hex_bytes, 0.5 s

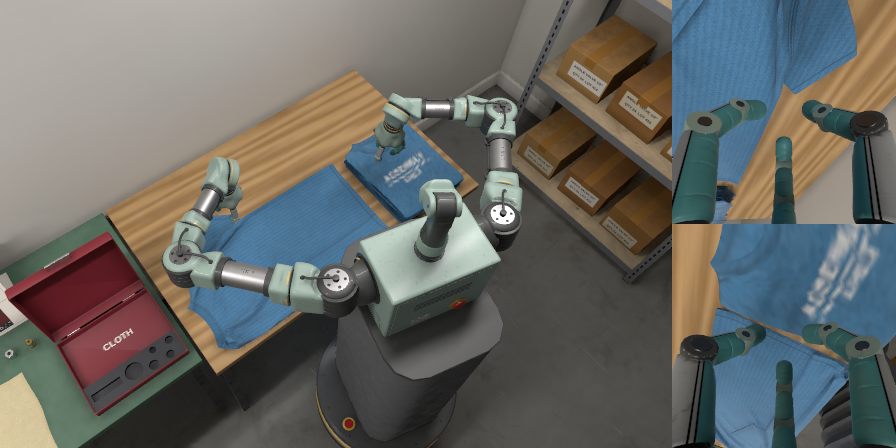R 185 1456 1113, -9 99 12, 49 15 -86, 40, tips 0 -28 147, 24 14 147, -24 14 147. L -296 1460 891, -10 98 14, -99 -10 -3, 40, tips 0 28 147, 24 -14 146, -24 -14 146. Base. Camera 2445, 2 87 50, 100 -2 0

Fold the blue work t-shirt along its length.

54A6339AD7DB801AF8B7280080080080080080080080080079CAC39BF7F6807B22B7D800800800800800800800800800800800800
